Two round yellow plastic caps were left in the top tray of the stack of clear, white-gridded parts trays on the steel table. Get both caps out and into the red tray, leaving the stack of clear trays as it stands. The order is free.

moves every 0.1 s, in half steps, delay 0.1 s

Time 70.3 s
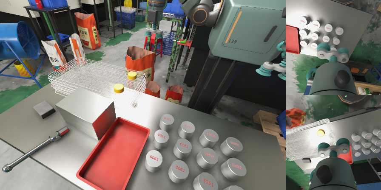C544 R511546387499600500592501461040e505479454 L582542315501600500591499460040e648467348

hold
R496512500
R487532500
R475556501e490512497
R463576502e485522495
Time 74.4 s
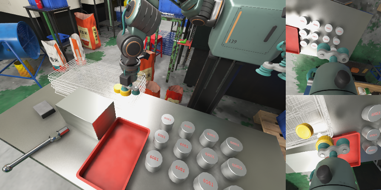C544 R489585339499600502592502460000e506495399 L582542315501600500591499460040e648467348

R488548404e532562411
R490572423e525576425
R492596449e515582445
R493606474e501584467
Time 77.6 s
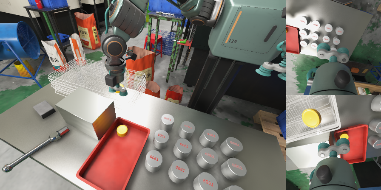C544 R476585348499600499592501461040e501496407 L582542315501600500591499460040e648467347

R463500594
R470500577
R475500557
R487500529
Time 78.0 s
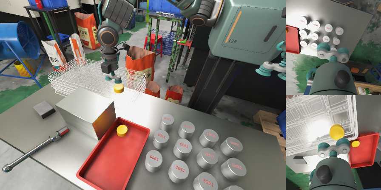C544 R469585364499600500592501461040e497495421 L582542315501600500591499460040e648467347

R497500510
hold
hold
R501518498500502500460
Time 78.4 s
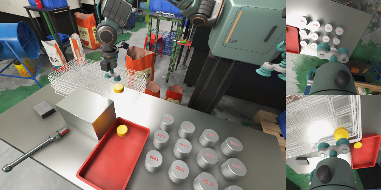C544 R469585365499600500592501461040e497495422 L582542315501600500591499460040e648467347

R504538497e490526493
R504544497
R501538498
R501528498
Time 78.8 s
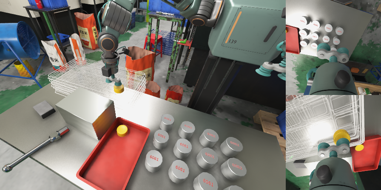C544 R469593365499600500592501460000e495499421 L582542315501600500591499460040e648467348

R502518501
R502508501
hold
hold
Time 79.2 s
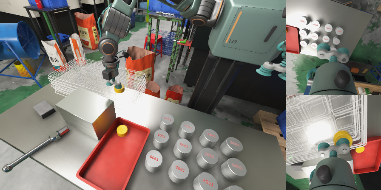C544 R470595365501600499592499460000e494501421 L582542315501600500591499460040e648467348

R500502500503500504500
R500498500
R501482498
R502464492
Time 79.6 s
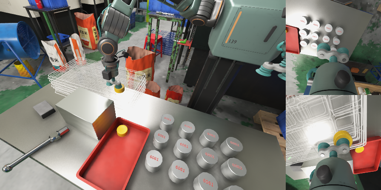C544 R470594365501600499592498461000e494500421 L582542315501600500591499460040e648467348

R508452471
R515450445
R520468421
R525488403504500506500
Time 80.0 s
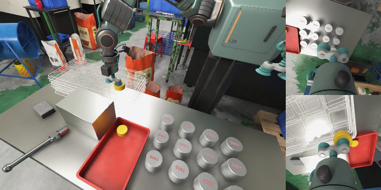C544 R472585355501600499592498461000e499496413 L582542315501600500591499460040e648467348

R529498396504500506500
R529500396
R528502397
R527504399
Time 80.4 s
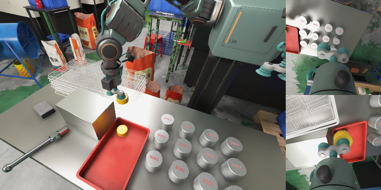C544 R479585330501600500592499461000e508500393 L582542315501600500591499460040e648467348

R527516399
R524532404
R521556419
R517576437
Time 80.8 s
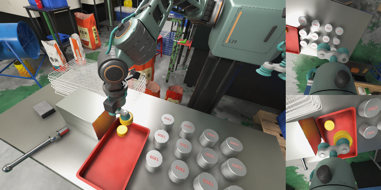C544 R484592313501600500592499460000e520513374 L582542315501600500591499460040e648467348

R508592462501500507500
R503600481e520592470
R500596496502500505500
R498584499
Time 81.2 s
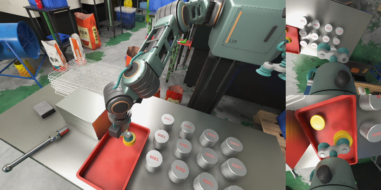C544 R485611307501600500592499461000e524532368 L582542315501600500591499460040e648467348

R497564501
R499546502
R499530502
R499518502
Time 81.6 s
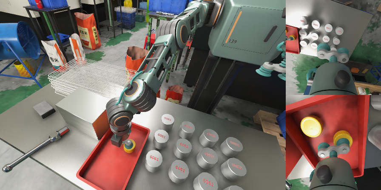C544 R485622307501600500592499461000e526542367 L582542315501600500591499460040e648467347

R500508500
R500506500503500508500
hold
hold
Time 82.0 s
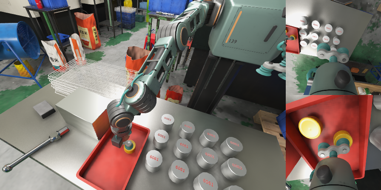C544 R485622307500600499592500461000e526542367 L582542315501600500591499460040e648467347

R499506502501502503530
hold
R499504502503500504500
hold
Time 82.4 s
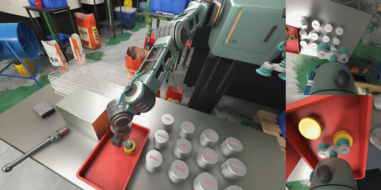C544 R485623308501600499592499461040e526542367 L582542315501600500591499460040e648467347

R500496500
R500476500
R500450500
R498418499
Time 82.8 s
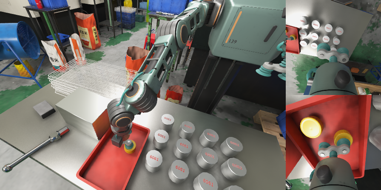C544 R485618307500600500592500461040e525537367 L582542315501600500591499460040e648467347

R501396498
R503386499
R502388501e506430505
R500404500
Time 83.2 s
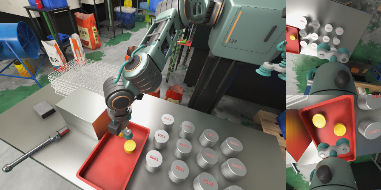C544 R485593307499600500592500461040e524520369 L582542315501600500591499460040e648467347

R500426500
R500458500
hold
hold
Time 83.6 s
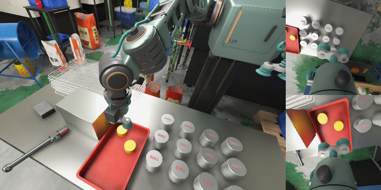C544 R485585307500600500592500461040e526515369 L582542315501600500591499460040e648467347

hold
hold
hold
hold
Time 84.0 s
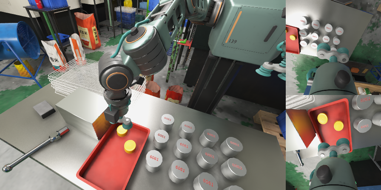C544 R485586307500600500592500461040e526515369 L582542315501600500591499460040e648467347

hold
hold
hold
hold
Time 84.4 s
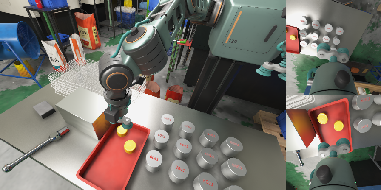C544 R485586307500600500592500461040e526515369 L582542315501600500591499460040e648467347

done
